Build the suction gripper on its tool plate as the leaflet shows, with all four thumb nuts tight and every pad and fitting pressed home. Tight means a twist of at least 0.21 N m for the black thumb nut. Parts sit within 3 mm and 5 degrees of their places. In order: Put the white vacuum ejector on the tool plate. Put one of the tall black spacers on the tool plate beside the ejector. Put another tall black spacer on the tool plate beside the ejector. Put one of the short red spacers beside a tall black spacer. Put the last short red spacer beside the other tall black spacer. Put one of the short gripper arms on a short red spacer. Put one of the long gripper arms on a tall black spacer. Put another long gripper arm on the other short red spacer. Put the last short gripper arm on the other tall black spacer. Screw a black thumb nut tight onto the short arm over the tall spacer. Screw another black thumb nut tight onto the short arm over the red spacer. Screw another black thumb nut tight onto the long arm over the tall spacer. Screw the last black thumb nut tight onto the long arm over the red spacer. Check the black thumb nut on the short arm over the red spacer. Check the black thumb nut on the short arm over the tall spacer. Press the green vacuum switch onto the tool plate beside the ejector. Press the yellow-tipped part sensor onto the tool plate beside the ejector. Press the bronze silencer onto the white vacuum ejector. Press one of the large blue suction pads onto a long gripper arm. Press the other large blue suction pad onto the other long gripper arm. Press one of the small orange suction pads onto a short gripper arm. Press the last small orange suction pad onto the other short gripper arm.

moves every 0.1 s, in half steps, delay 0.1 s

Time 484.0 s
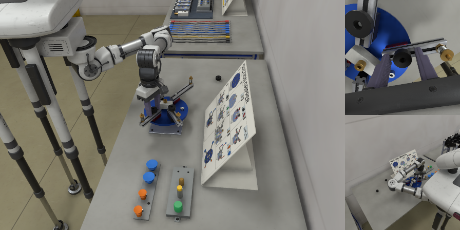C539 R473674474500600499440500420042e481635562

R500500500500500500460
R500500500500500500460
hold
hold
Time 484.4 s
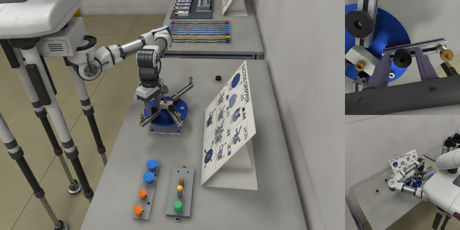C539 R473674474501600499440500420031e481635562

R500500500500500500469
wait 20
R498500500500504500500
R498500500500512500500
R498500500500520500500
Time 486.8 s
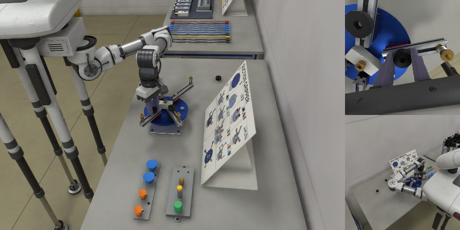C539 R473674474501600499440500420028e481635562

R500500500500520500500
R500500500500516500500
R500500500500512500500
R500500500500510500500
